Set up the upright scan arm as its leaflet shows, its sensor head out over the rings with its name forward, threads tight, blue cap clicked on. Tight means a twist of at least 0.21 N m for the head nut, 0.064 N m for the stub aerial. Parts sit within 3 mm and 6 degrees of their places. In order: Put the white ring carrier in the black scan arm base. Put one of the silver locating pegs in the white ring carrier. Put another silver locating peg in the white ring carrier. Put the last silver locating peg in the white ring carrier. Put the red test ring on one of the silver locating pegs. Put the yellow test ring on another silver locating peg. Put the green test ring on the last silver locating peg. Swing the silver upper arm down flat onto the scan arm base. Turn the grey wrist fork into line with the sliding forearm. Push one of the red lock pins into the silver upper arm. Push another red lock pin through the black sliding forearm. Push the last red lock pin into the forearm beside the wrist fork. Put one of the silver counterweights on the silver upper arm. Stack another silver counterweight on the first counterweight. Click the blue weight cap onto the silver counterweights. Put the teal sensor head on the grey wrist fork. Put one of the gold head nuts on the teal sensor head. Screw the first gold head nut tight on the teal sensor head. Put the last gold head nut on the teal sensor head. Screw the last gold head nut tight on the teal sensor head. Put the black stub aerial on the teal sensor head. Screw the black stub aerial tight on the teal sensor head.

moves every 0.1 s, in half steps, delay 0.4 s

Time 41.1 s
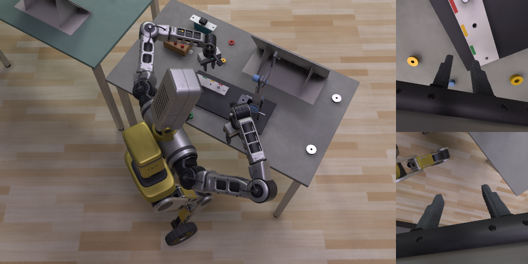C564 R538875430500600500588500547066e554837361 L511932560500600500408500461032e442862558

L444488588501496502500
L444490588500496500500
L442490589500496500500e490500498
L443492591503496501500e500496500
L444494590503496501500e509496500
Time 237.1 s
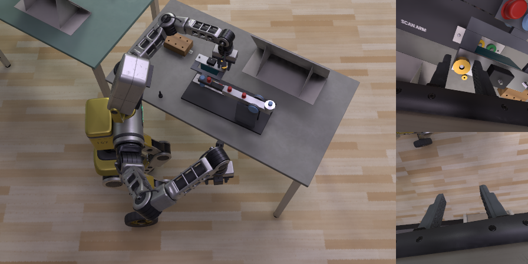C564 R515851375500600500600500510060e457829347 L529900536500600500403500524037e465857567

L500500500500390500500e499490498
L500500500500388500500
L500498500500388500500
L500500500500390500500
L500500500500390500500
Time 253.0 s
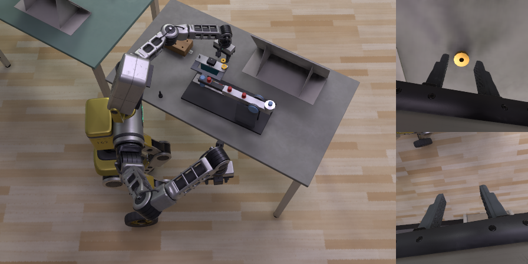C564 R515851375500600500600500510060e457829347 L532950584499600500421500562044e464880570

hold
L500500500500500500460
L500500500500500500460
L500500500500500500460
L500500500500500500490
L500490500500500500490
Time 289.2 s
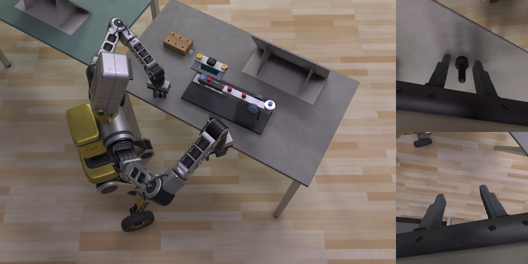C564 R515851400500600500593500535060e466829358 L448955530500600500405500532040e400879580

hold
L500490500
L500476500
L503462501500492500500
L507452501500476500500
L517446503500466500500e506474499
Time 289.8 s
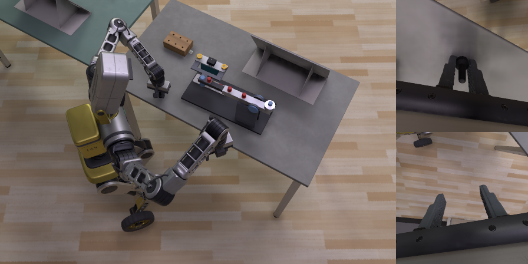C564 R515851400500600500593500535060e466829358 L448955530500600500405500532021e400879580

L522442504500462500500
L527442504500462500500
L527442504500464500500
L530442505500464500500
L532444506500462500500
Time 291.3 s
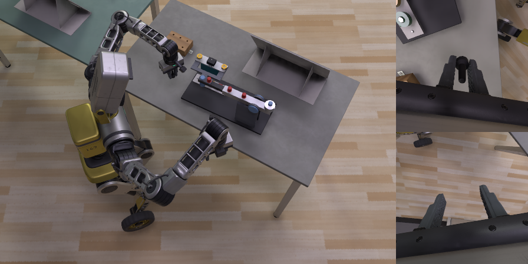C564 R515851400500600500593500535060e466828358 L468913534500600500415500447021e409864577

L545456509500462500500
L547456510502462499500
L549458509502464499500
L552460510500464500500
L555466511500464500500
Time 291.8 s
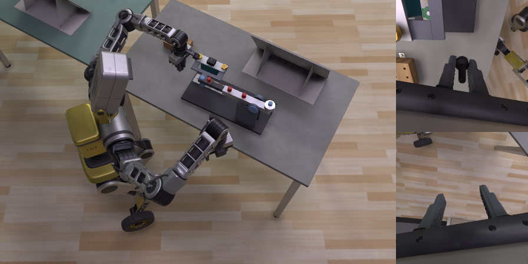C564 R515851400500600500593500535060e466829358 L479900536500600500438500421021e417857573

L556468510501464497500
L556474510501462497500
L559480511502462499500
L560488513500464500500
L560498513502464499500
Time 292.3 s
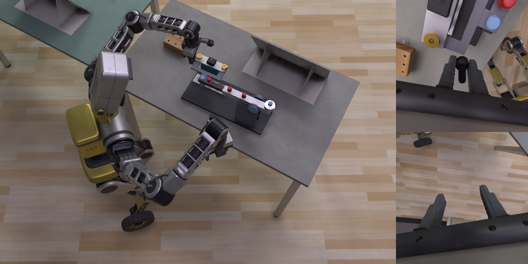C564 R515851400500600500593500535060e466829358 L493889539499600500469500405021e427851565

L550510511502462499500
L535520507502462499500
L521520505499472498500
L510510502499488498500
hold
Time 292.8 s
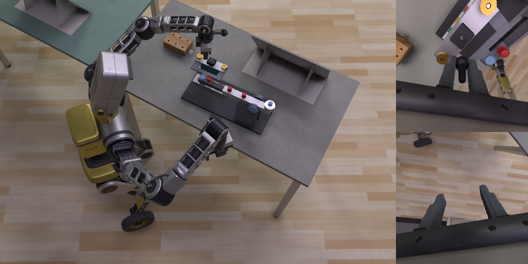C564 R515851400500600500593500535060e466829358 L509885542500600500503500400021e439849554

L500500500
hold
L504506503
L511514504
L513520503
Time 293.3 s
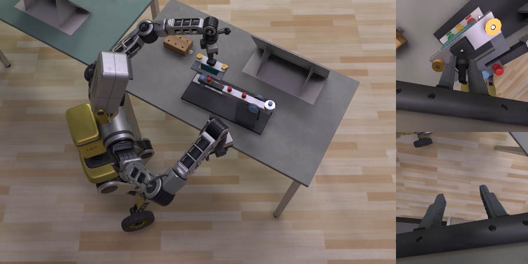C564 R515851400500600500593500535060e466829358 L512888543500600500520500402021e442850550

L507518501
L502514499502500499500
L500512500
L500512500
L501512502
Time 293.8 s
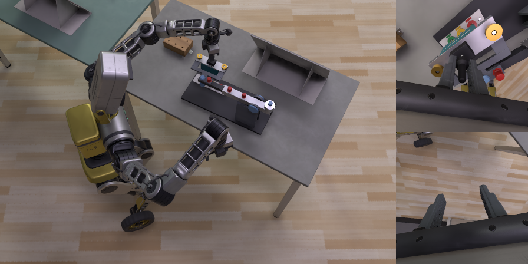C564 R515851400500600500594500535060e466829358 L514891544500600500519500402021e444852549

L500510500
L500504500
hold
hold
L500502500500544500500
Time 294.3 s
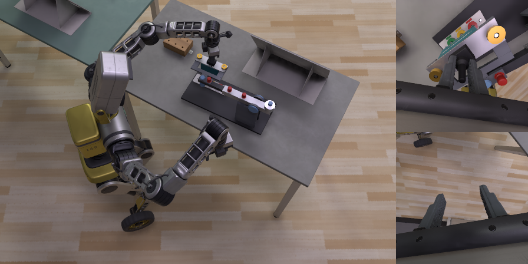C564 R515851400500600500593500535060e466829358 L514895544500600501519501402021e444853550

L500502500500590500500
L500502500501608502500
L500502500501610502500
L500502500501610502500
L500502500500610500500
L499502498500610500500
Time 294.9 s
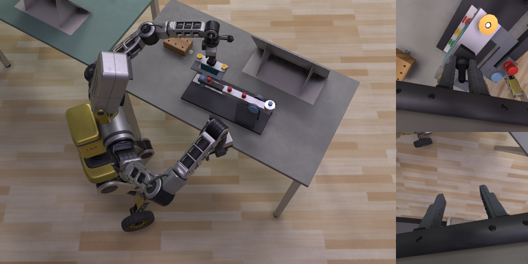C564 R515851400500600500593500535060e466829358 L514895544501600500478501402021e444854550

L499502498501610502500
L499502498501608502500
L499502498501608502500
L499502498499610503500
L499502498499610503500
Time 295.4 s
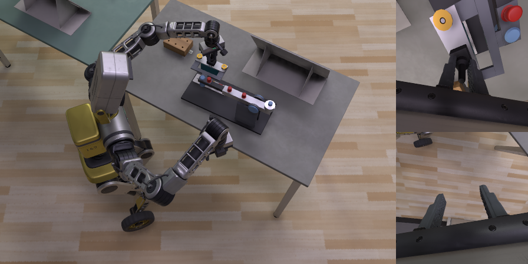C564 R515851400500600500594500535060e466829358 L514895544501600501406501467021e444855550

L499502498501610502500
L499502498501610502500
L497502499501610502500
L497502499499602503500
L497502499499564503500
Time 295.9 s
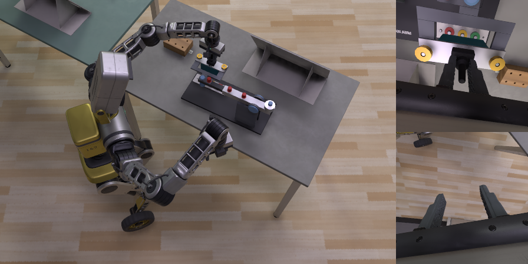C564 R515851400500600500593500535060e466829358 L515895544500600501422500562021e444855550

L499502498500524500500
hold
hold
L499502498501500502515
L499502498501500502511
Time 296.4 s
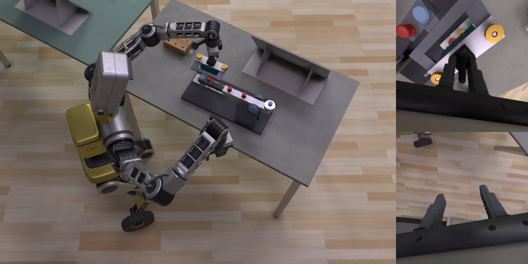C564 R515851400500600500594500535060e466829358 L514895544500600500489500599021e444856550

hold
hold
hold
hold
L501498497500492500500
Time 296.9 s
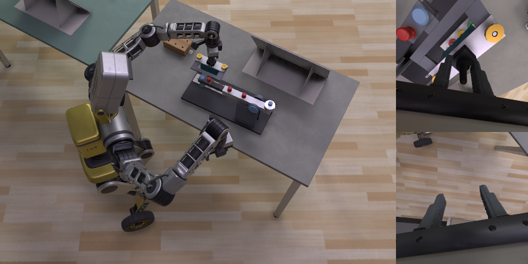C564 R515851400500600500594500535060e466829358 L514895543500600501491499600032e444856550

L501498497499454498500
L499500498499412498500e497494504
L498500501500392500500
L500500500500390500500
L502500499500390500500
L500500500499388498500
L500500500499388498500
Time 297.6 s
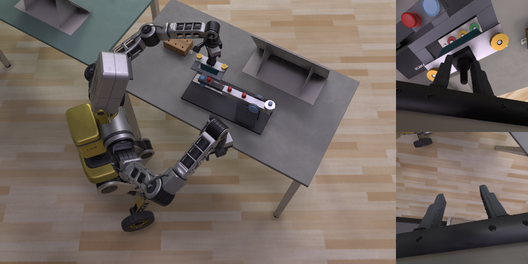C564 R515851400500600500593500535060e466829358 L514895543500600501459500591032e444856550

L500500500500390500500
L500500500500390500500
L500500500500388500500
L500498500499388498500
L500498500499390498500e498490501
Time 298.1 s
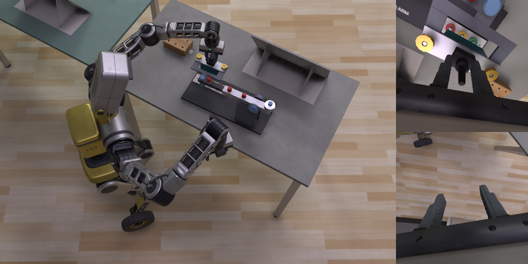C564 R515851400500600500593500535060e466829358 L514895543500600500401500512032e444855550

L500500500500390500500
L500502500500388500500
L500502500500388500500
L500500500500390500500
L500498500500390500500
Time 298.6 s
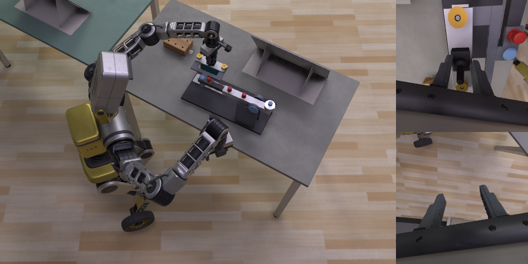C564 R515851400500600500594500535060e466829358 L514895543500600500438500421032e444854550

L500498500500388500500
L500500500500388500500
L500502500502390499500
L500500500502390499500
L500500500500388500500
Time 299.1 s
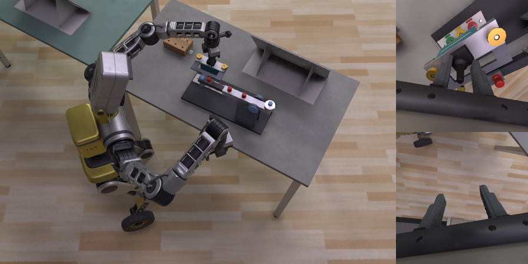C564 R515851400500600500594500535060e466829358 L514895543500600500535500406032e444853550

L500500500500388500500
L500500500500390500500
L500500500499390498500e497488499
L500500500499388498500
L500500500500388500500
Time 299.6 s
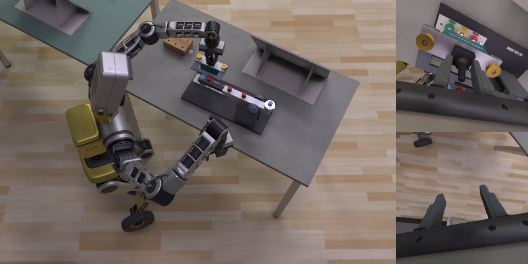C564 R515851400500600500593500535060e466829358 L514895543500600501598500482032e444852550

L500500500500398500500
L500500500500436500500
L500500500500476500500
hold
L500500500500500500500
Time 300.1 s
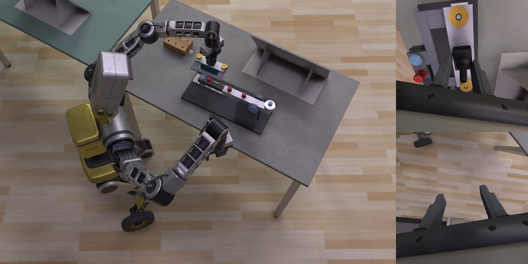C564 R515851400500600500593500535060e466829358 L514895543500600501566500575032e443850549

hold
L500500500500500500468
hold
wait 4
L498500496
hold
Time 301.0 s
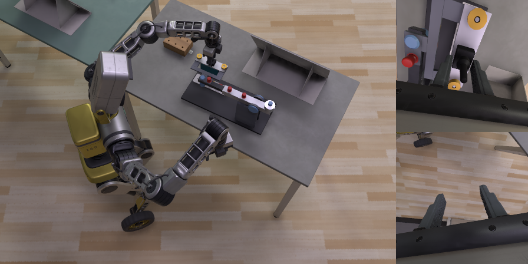C564 R515851400500600500593500535060e466829358 L514895543500600501541499591032e443850549

L498500496500508500500
L498500496500546500500
L498500496500588500500
L498500496500608500500
L498500496501612502500
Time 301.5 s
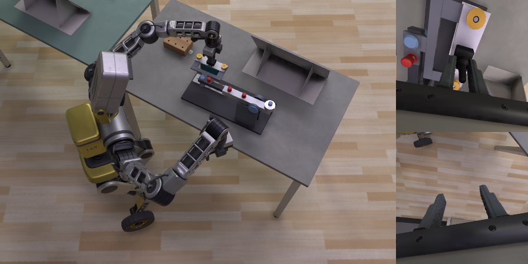C564 R515851400500600500593500535060e466829358 L515895544500600501542499591021e443850549

L499500498501612502500
L499500498498612501500
L501500497498612501500
L501500497500612500500
L499500498500612500500
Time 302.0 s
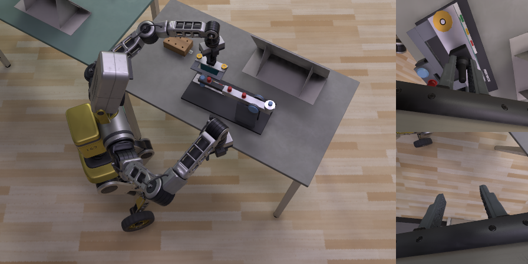C564 R515851400500600500593500535060e466829358 L514895543500600501595500531021e443851550

L499500498501610502500
L501500497501610502500
L501500497500612500500
L501500497500612500500
L501500497500612500500
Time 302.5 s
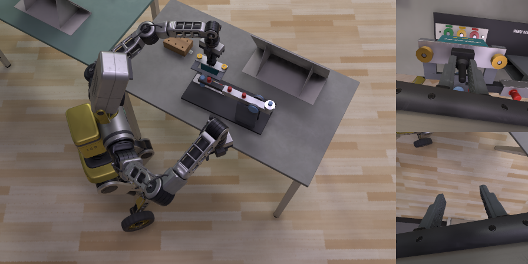C564 R515851400500600500593500535060e466829358 L514895543500600500575500434021e443853550

L501500497500610500500
L503500496501610502500
L502500495501612502500
L502500495498612501500
L502500495498612501500
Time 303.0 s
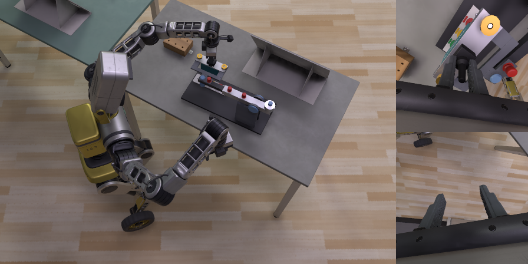C564 R515851400500600500593500535060e466829358 L514895544500600501483501402021e443854550

L501500493498612501500
L499500494498612501500
L499500494498612501500
L499500494498612501500
L499500494499612503500
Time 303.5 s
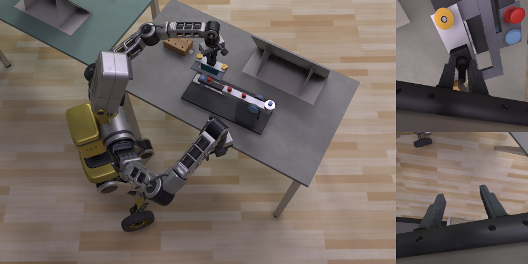C564 R515851400500600500593500535060e466829358 L514895544500600501407500464021e444855550

L499500494501612502500
L497500495501610502500
L497500495499610503500
L497500495499604503500
L497500495499566503500
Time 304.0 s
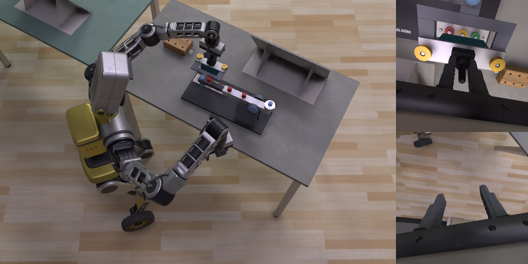C564 R515851400500600500594500535060e466829358 L515895544500600501421500561021e444856550

L497500495499526503500
hold
hold
L496500496500498500514
L496500496500498500511
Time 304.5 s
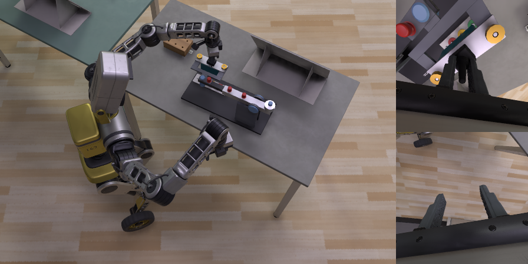C564 R515851400500600500594500535060e466829358 L515895544500600501488499599021e444856550

hold
L501502502
L501502502500492500500
L500500500500454500500
L500500500500414500500e499490498
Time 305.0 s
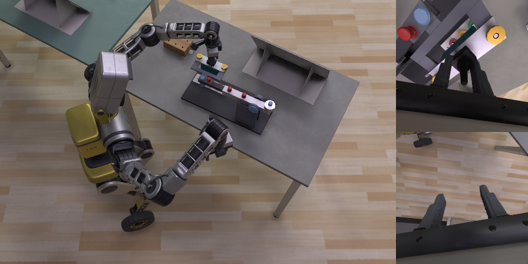C564 R515851400500600500594500535060e466829358 L514895543501600501489499599032e444856551

L500500500500394500500
L500498500500390500500
L500500500499388498500
L500500500499388498500
L500500500499390498500
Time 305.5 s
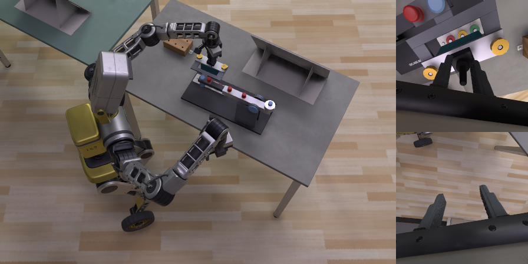C564 R515851400500600500593500536060e466829358 L514895543500600501449499586032e444856550

L500498500500390500500
L500500500500390500500
L500500500500388500500
L500500500499388498500
L500500500499390498500
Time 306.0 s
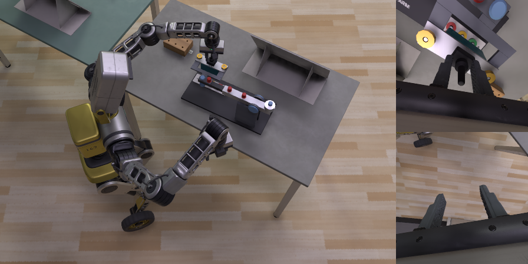C564 R515851400500600500593500535060e466829358 L514895543500600501400500501032e444855550

L500500500500390500500
L500500500500388500500
L500500500500388500500
L500500500500390500500
L500500500500390500500
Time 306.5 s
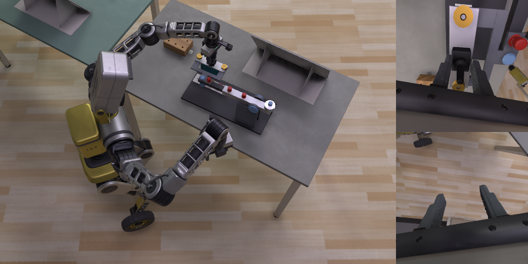C564 R515851400500600500593500535060e466829358 L514895543500600500447500415032e444854550

L500500500500390500500e495490498
L500500500500388500500
L500500500502388499500
L500500500500390500500
L500500500499390498500
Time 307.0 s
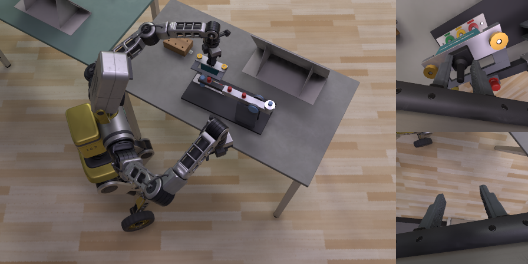C564 R515851400500600500594500535060e466829358 L514895543500600500545500411032e444854550

L500500500499388498500
L500500500500388500500
L500500500500390500500
L500500500500390500500
L500500500500390500500
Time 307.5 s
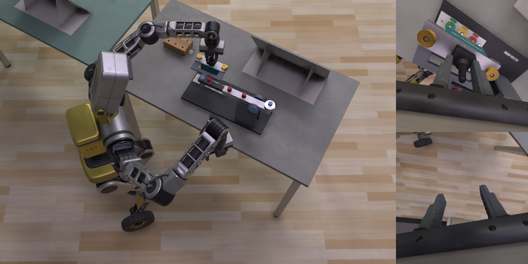C564 R515851400500600500593500535060e466829358 L514895543500600500600500493032e443852550

L500500500500396500500
L500500500500434500500
L500500500500476500500
hold
hold
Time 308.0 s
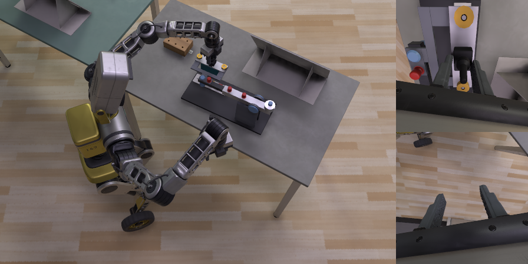C564 R515851400500600500593500535060e466829358 L514895543500600501558500581032e443851549

L499500498500500500468
hold
hold
hold
L498500496498508501500
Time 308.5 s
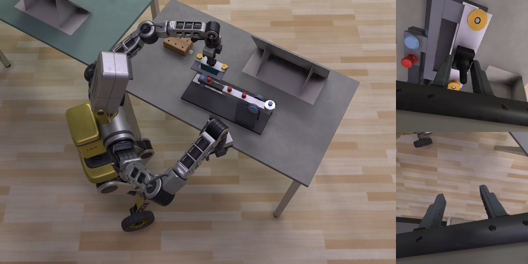C564 R515851400500600500593500535060e466829358 L514895543500600501541499591030e443851549

L498500496498546501500
L498500496498588501500
L498500496500610500500
L498500496501612502500
L498500496499612503500
L498500496499614503500
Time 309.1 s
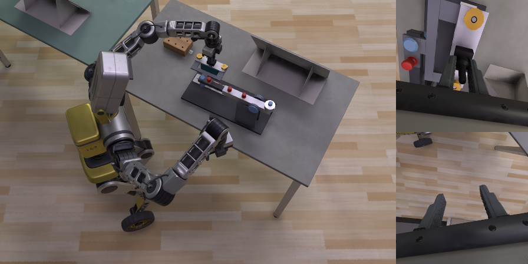C564 R515851400500600500593500535060e466829358 L514895544500600501552499585021e443851549

L498500496500614500500
L500500496500614500500
L500500496499614503500
L500500496499612503500
L498500496500612500500
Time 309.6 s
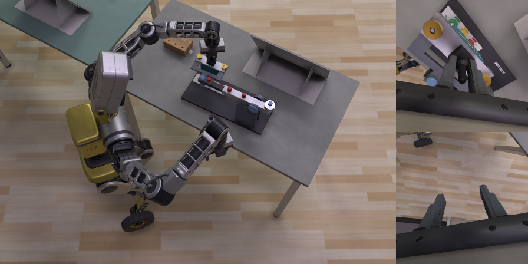C564 R515851400500600500593500535060e466829358 L514895544500600501600500501021e443852550

L498500496500614500500
L500500496501614502500
L500500496499614503500
L500500496498614501500
L500500496500612500500
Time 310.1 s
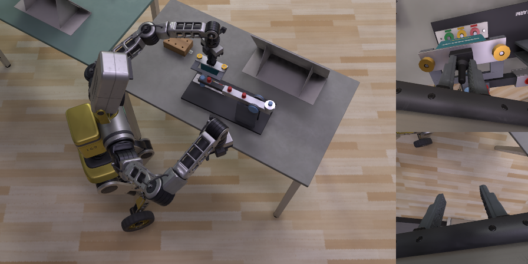C564 R515851400500600500593500535060e466829358 L514896544500600501553500415021e444854550

L500500496500612500500
L500500496499614503500
L500500496501614502500e501496497
L500500496500614500500
L500500496498614501500
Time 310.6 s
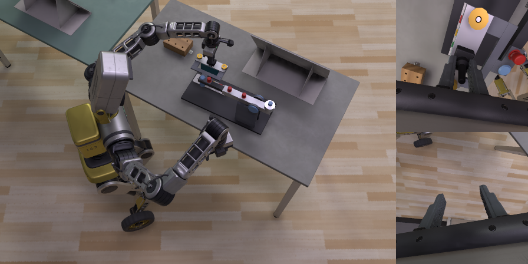C564 R515851400500600500593500535060e466829358 L514896544500600501454501411021e444855550

L500500496498614501500
L500500496498612501500
L500500496501612502500
L497500495501614502500
L497500495499614503500
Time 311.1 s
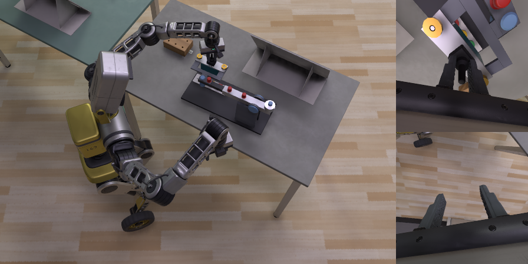C564 R515851400500600500593500535060e466829358 L514896544500600501400500493021e444855550

L498500496499614503500
L498500496501606502500
L498500496501568502500
hold
hold
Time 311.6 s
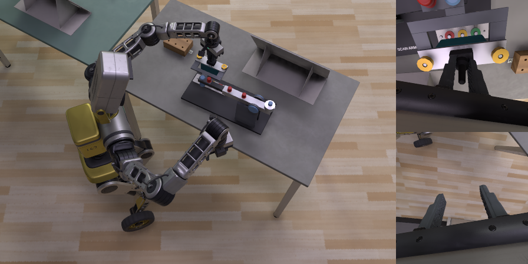C564 R515851400500600500594500535060e466829358 L515896544501600501443500582021e444856551

hold
L498500496500502500514
L498500496500502500511
hold
hold
